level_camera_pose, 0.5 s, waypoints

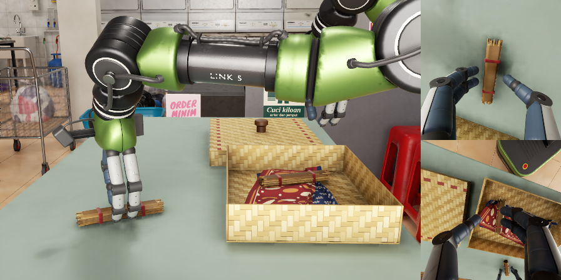R 200 166 819, 0 100 0, 35 0 -94, 33, tips 0 -26 145, 12 24 147, -12 24 147. L -139 264 642, 0 100 0, -43 0 90, 42, tips 0 30 146, 12 -29 147, -12 -29 147. Base. Camera 1088, 0 25 97, 100 1 0
R550542455500600500535500406033t500500500i500500500m500500500 L465566410500600500457500590042t500500500i500500500m500500500 B500500500

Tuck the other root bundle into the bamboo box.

R550542455501600500535500406033 L465568410500600501457500590032t500495500i500506500m500506500
